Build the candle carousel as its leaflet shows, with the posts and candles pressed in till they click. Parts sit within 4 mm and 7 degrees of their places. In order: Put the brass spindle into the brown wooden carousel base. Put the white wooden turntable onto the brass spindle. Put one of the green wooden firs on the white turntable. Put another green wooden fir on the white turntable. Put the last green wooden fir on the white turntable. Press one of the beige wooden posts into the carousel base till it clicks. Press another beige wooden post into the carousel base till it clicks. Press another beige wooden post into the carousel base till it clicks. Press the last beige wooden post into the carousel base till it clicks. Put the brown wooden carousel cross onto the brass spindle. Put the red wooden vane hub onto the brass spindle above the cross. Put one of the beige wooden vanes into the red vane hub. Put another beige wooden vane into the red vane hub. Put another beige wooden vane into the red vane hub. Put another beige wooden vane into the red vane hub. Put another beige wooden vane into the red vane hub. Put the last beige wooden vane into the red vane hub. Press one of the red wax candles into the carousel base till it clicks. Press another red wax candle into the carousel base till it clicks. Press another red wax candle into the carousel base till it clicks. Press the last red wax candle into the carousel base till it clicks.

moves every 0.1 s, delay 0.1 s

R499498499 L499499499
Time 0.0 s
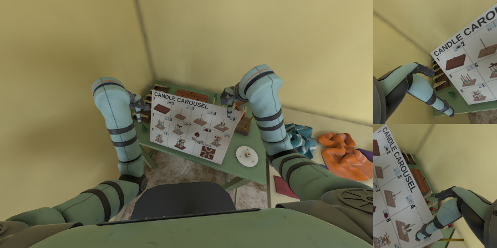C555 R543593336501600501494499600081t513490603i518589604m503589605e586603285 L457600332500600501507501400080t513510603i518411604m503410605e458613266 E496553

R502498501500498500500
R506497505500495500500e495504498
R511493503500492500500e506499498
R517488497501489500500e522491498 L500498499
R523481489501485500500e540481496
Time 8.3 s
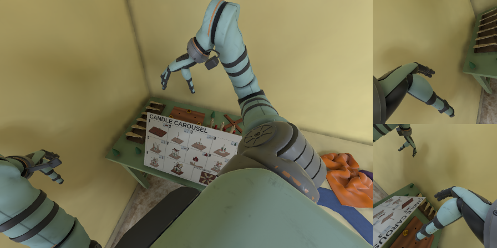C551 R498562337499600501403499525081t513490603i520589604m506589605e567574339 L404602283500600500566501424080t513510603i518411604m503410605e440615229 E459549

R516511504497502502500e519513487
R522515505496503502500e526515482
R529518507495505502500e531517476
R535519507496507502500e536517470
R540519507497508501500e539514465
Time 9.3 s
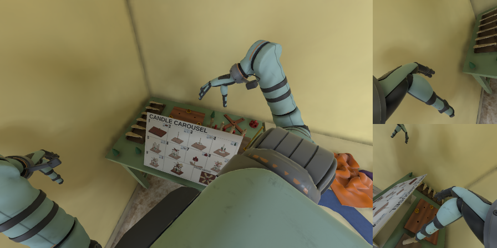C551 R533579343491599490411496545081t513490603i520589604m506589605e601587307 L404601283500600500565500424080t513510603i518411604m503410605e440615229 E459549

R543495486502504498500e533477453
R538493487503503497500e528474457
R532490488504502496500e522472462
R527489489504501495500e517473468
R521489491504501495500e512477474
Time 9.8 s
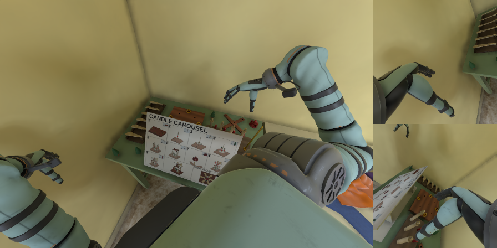C551 R556578337494600496414497550081t513490603i520589604m506589605e617575282 L404602283500600500565501424080t513510603i518411604m503410605e439615229 E459549

R514490493503501496500e508481482
R508492495e505486489
R504496497e502493495
R501498499500500499500e501496498
hold
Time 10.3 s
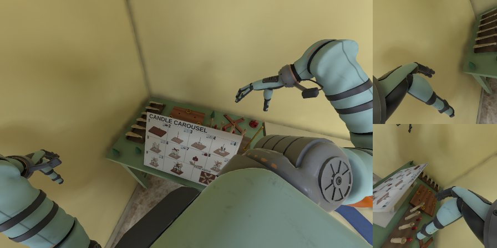C551 R564574334499600500414499551081t513490603i520589604m506589605e621566273 L404602283500600500566501424080t513510603i518411604m503410605e439615229 E459549

hold
hold
R507506498t500504501i500492501m500495500
R516514498500501500500t500510501i500487501m500489500
R523519497501503500500t500512501i500487500m500488500
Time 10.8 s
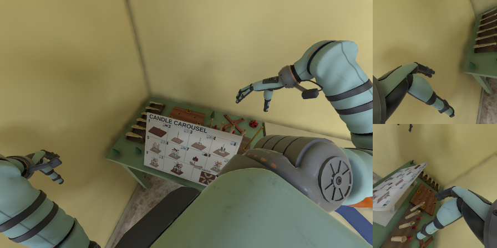C551 R565575334500600500414500551081t513490604i520587605m506588605e621567272 L404602283500600500566501424080t513510603i518411604m503410605e439615229 E459549

R528522497501505500500t500513500i500489500m500488500
R532526497500506500500t500511500i500488500m500488500
R534529497500507500500t500512500i500488500m500488500e488526478
R530528498500506499500t500512500i500488500m500488500e488525483
R523526499500504499500t500511500i500495500m500488500e489520489
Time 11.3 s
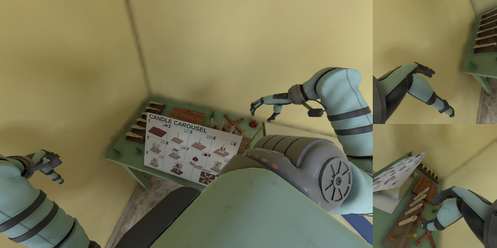C551 R581590333499600501419498559046t513509605i520566605m505569605e617580259 L404602283500600500565501424080t513510603i518411604m503410605e439615229 E459549

R517520500t500509500i500495500m500495500e491515494
R511513499t500503500m500495500
R505506499t500503500i500497500
R501501499t500507498i500496499m500495498
Rt500502500i500499500m500499500
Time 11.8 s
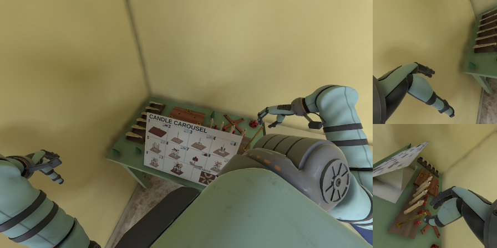C551 R590600333499600501421498562025t513520605i520557605m505557605e612587255 L404602283500600500566501424080t513510603i518411604m503410605e439615229 E459549

hold
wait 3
R499498500
hold
hold
hold
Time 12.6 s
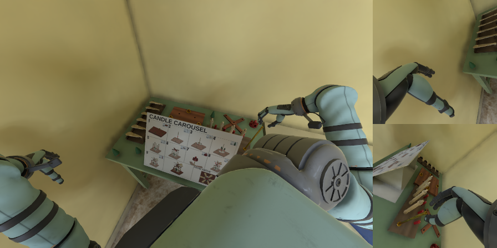C551 R590600333500600501421499562022t513522605i520556605m506556605e612587256 L404602283500600500566501424080t513510603i518411604m503410605e439615229 E459549

R499506499
R498514498
R498520498
R498524499
R499525499e485520499
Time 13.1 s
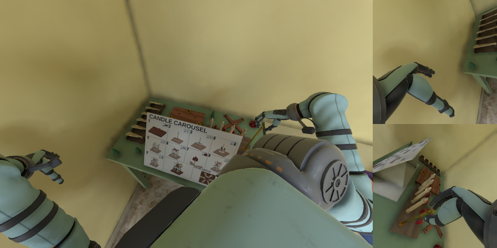C551 R590607333499600501421499562022t513522605i520556605m506556605e610592255 L404602283500600500566501424080t513510603i518411604m503410605e439615229 E459549

R499524499t500503500i500497500m500497500e485519499
R499519499500500499500t500505500i500495500m500495500e488515499
R499513499t500505500i500495500m500495500e491511499
R499507499t500505500i500495500m500494500
Rt500505500i500495500m500494500
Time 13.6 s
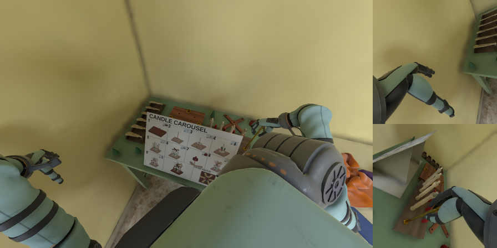C551 R590618332500600501421499562012t513527605i520552605m505551605e603600253 L404601283500600501565501424080t513510603i518411604m503410605e440615229 E459549

Rt500505500i500495500m500494500
Rt500505500i500494500m500494500
Rt500502500i500494500m500499500
Rt500504498i500499499m500498498
Rt500505498i500499499m499497498
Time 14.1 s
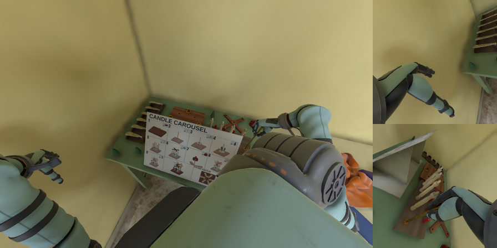C551 R590619333500600501421499562002t513531605i520544606m506546606e602601254 L404601283500600501566501424080t513510603i518411604m503410605e440615229 E459549

Rt500507498i500499499m499495498
R499497499t500506499
R499492499
R499486499
R499482499
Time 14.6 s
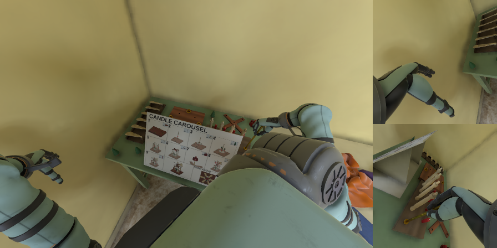C551 R589617332500600501421499562000t514533605i520544605m505545606e603600253 L404601283500600500566501424080t513510603i518411604m503410605e440615229 E459549

R499478500500501500500
R499473503500503500500e512486506
R498470508500506500500t498504498
R496471517500510500500
R493473526500514500500
